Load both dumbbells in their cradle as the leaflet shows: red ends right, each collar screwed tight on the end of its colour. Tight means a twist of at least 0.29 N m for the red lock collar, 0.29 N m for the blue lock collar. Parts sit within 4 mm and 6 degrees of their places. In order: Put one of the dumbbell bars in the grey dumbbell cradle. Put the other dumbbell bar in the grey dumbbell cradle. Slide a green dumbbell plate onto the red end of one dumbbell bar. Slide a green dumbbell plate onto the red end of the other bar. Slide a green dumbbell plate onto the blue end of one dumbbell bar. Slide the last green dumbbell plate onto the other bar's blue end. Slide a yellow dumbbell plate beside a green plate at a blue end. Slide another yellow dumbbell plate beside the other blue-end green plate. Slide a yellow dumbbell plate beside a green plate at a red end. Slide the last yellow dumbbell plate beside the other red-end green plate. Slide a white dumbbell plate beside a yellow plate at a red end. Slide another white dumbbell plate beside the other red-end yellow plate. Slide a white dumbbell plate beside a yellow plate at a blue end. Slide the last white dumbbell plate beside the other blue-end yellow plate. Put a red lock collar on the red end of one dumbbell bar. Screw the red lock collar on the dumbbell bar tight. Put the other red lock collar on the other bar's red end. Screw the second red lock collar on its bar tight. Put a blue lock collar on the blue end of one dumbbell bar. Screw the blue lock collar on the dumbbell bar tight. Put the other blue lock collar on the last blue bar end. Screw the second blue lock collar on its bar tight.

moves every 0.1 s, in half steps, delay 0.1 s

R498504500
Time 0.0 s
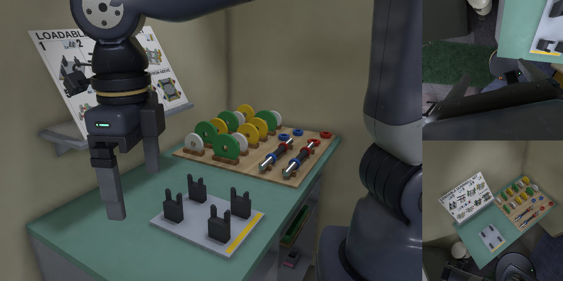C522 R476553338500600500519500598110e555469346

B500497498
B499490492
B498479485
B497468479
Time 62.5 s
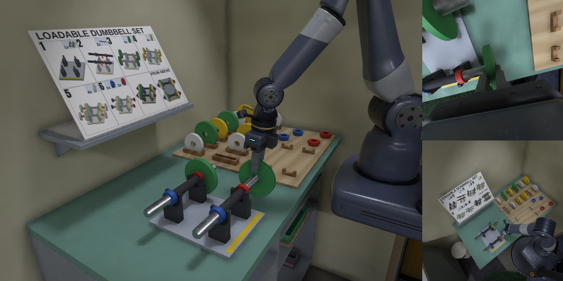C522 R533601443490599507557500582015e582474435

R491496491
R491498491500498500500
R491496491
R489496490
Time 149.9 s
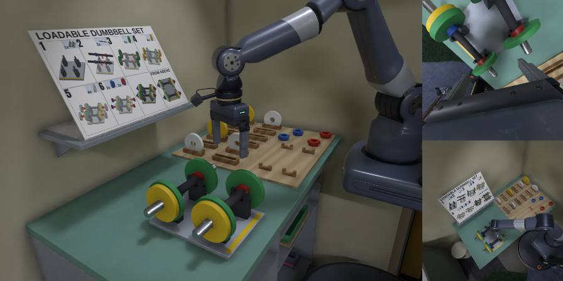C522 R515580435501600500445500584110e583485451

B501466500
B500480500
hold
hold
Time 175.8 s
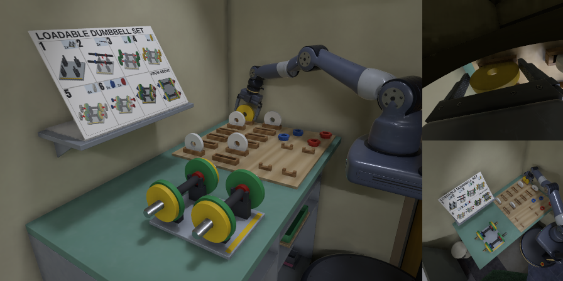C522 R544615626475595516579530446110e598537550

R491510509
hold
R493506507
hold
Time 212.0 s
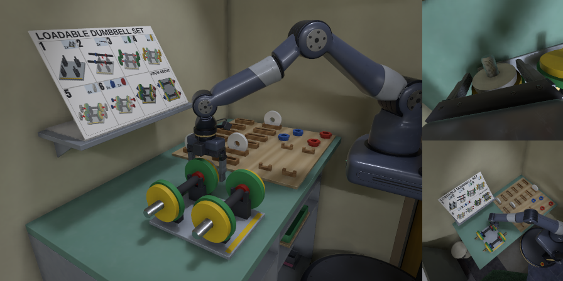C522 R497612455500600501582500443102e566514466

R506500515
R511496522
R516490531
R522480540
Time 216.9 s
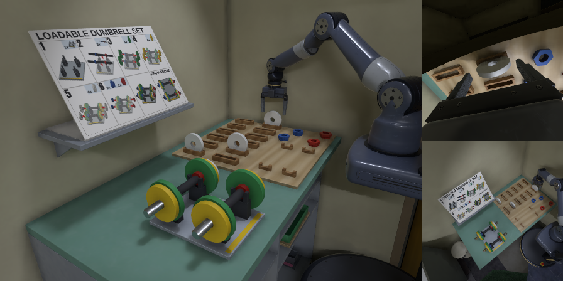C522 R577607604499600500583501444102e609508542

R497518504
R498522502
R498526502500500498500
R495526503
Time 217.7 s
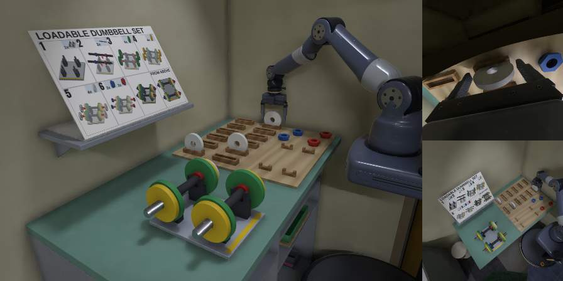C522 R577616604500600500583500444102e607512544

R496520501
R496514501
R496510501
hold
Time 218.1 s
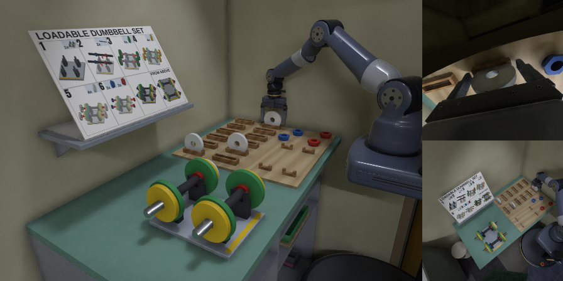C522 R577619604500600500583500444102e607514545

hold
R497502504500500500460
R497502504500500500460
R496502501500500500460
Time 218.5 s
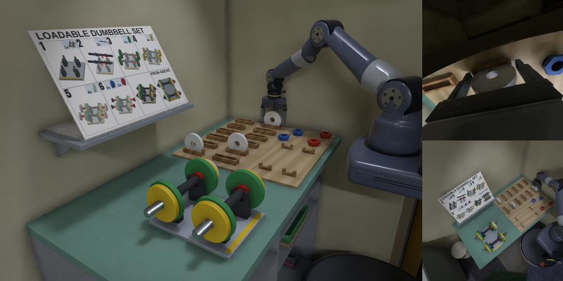C522 R577620604500600500583500444099e607515546

R496502501500500500460
R496502501498500500490
R498502502498500500490
R498502502500500500490
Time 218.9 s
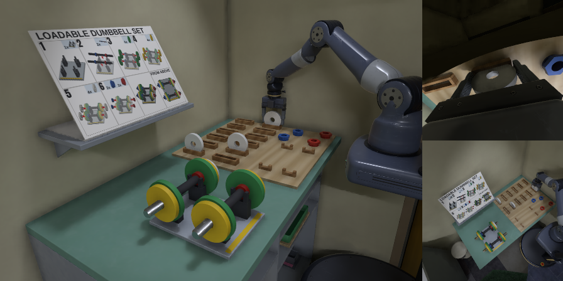C522 R577620604500600500583500444089e607515546

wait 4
R496500501
R496498501
R496494501
R496488501
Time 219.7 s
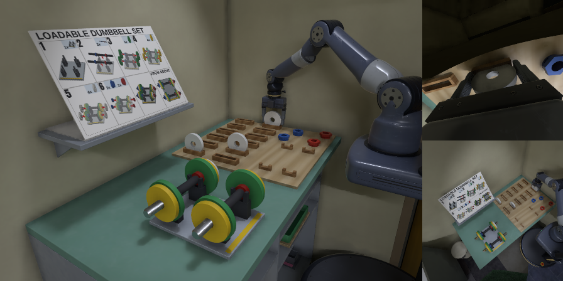C522 R577619604500600500583500444089e607515546

R496482501
R496480501
R497474495
R498472490
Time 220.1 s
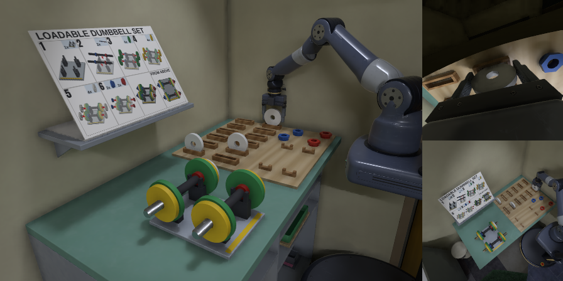C522 R577616604500600500583500444089e607513545

R499472482
R500476474
R501474464
R503476456
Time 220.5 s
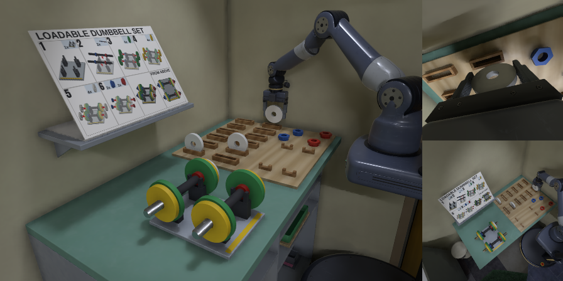C522 R578610598500600500583500444089e608507541

R502478448
R499482439
R496484433
R494486430
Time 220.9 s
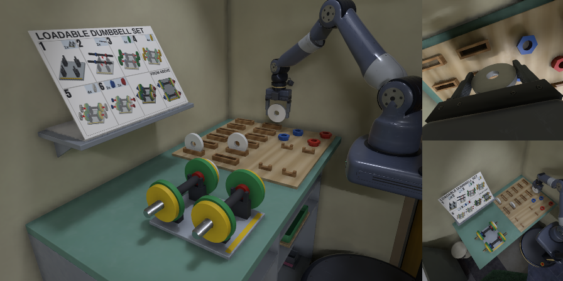C522 R579606586500600500583500444089e610497534

R489490428
R485492427
R483494427
R479496424
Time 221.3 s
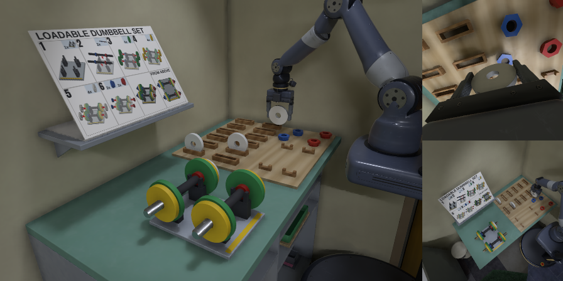C522 R577604570500600500583500444089e609490524

R477500424
R477500422
R477500422
R477498422
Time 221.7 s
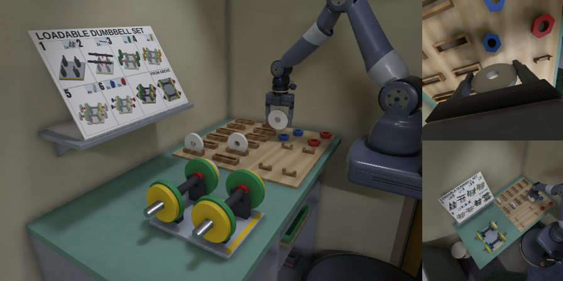C522 R573604553500600500583500444089e608485516

R477498426
R475498423
R475498421
R477498422
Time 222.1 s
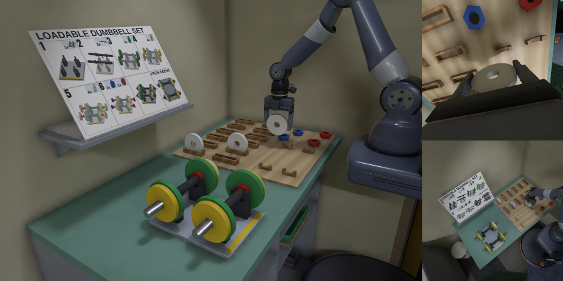C522 R568603536500600500583500444089e606482507

R477498424
R475500421
R477500422
R475498423
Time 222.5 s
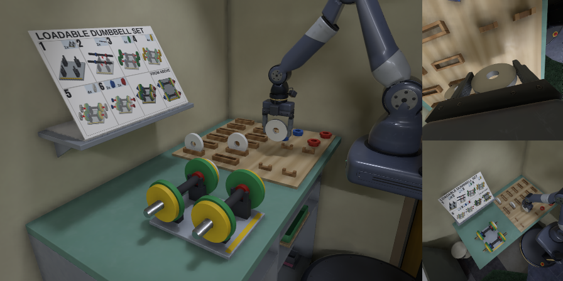C522 R564603519500600500583500444089e604479498

R475498423
R477500424
R477500426
R474502427
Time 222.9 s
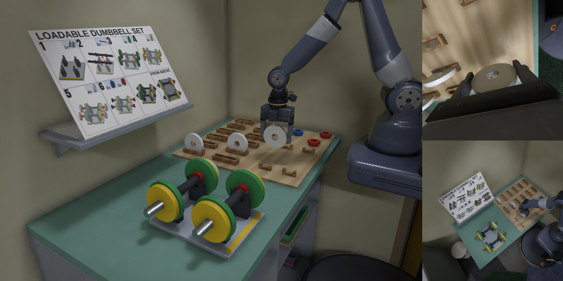C522 R559603502500600500583500444089e602478490

R472504429
R472506431
R473508435
R473510437
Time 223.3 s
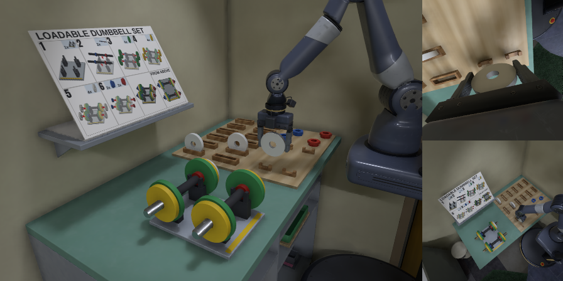C522 R555604488500600500583500444089e599479482

R473510439
R472512441
R470514441
R472514441
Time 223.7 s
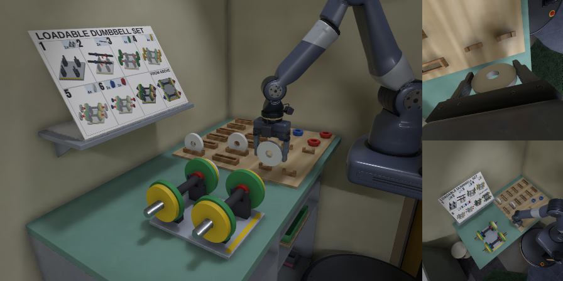C522 R549607475500600500583500443089e595482476

R472512443
R474512446
R473512448
R475510452
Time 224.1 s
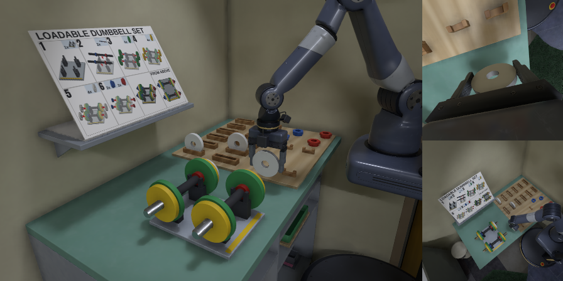C522 R543610460500600500583500444089e590485469

R476508458
R479506465
R480504469
R483504475
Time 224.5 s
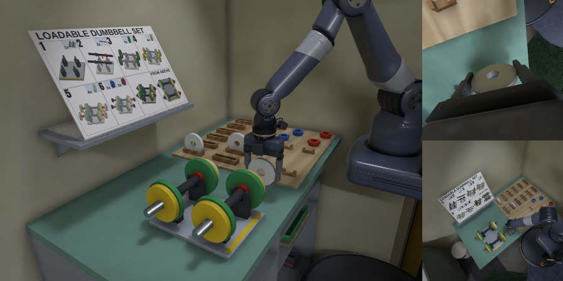C522 R539612452500600500583500444089e587489464

R487502482
R488500488
R489498490
R491500493
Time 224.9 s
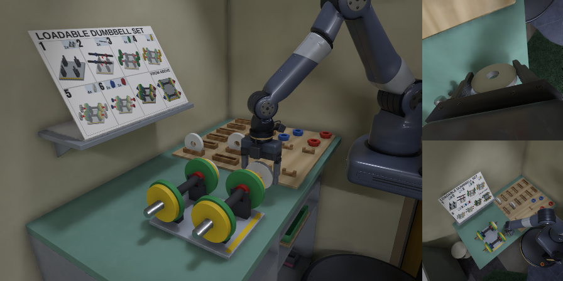C522 R537612447500600500583500444089e585490462

R495500495
R494500497
hold
hold
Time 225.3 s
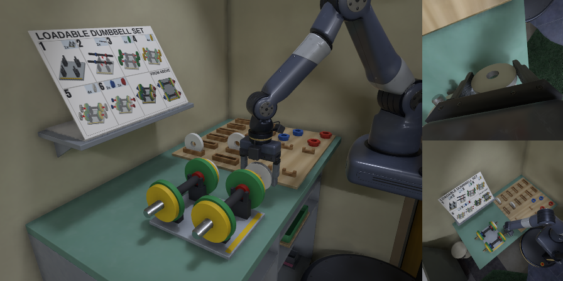C522 R536612446500600500583500444089e585491461

hold
R498500502498502502500
R496500499
R494500497495500503500
R491500493495500503500
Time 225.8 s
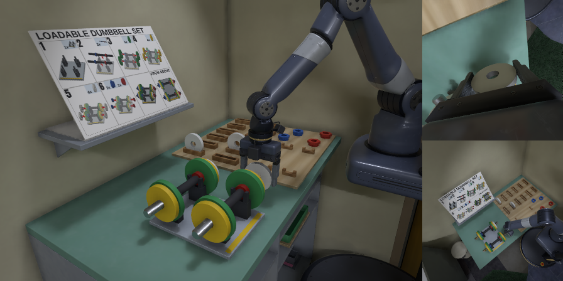C522 R536613446499600499582500443089e585491461

R491500493496502501500
R491500491
R491500491
R491500491
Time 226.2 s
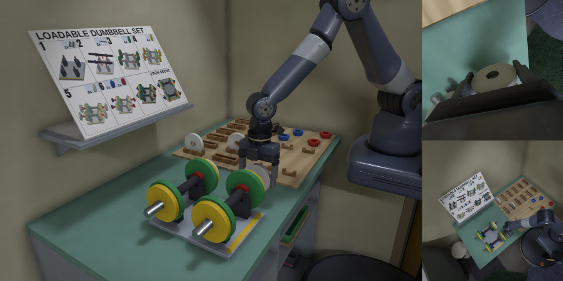C522 R534613444498600497582500442089e584491461

R491500493
R491498493
R491498493
R491500493
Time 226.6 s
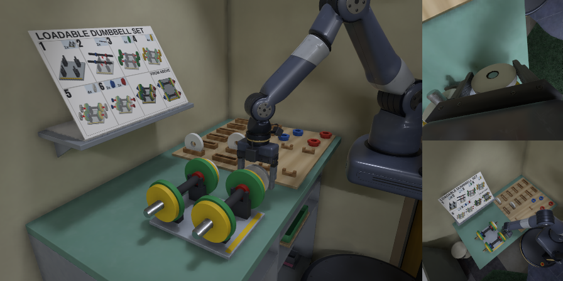C522 R533613442498600496582500442089e584492460

R491500493
R491498491
R491498491500500502500
R491500491
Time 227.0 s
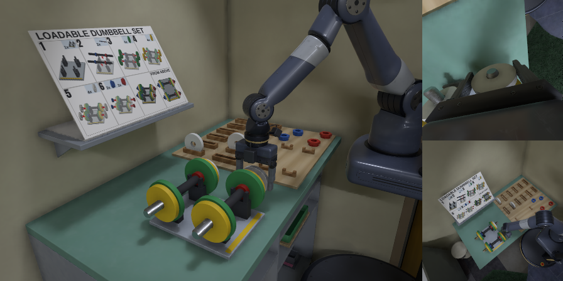C522 R532612440497600496582500442089e583493459

R491500493
R491500493
R491500493
R491500493
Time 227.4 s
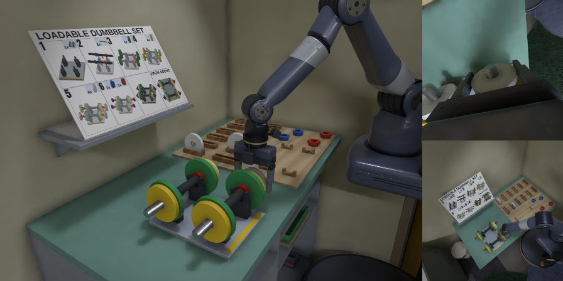C522 R530613438497600496582501442089e583493458

R491498493
R491498491
R491498491
R491500491
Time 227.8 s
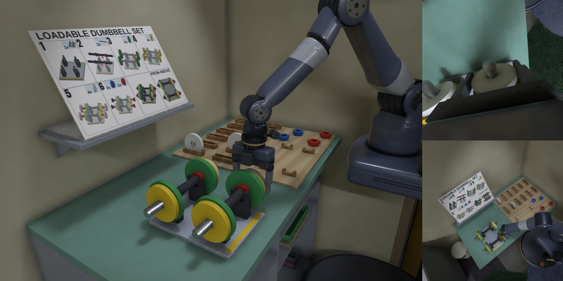C522 R529613436497600496582501442089e582494457

R491500493
R491500493
R493498493
R493500493
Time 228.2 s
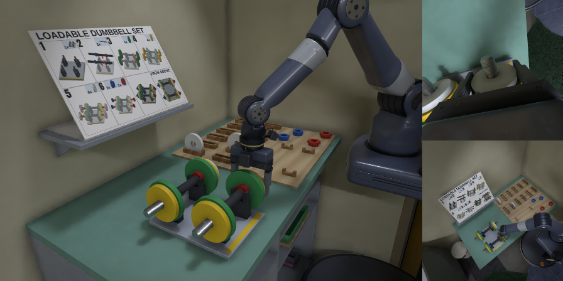C522 R528613434497600497582500443089e582495456

hold
R498500502
hold
hold
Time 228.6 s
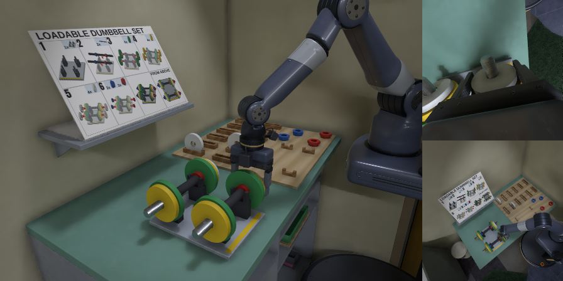C522 R528613434497600497582501443089e582495456

hold
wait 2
R498502502500500500514
hold
hold
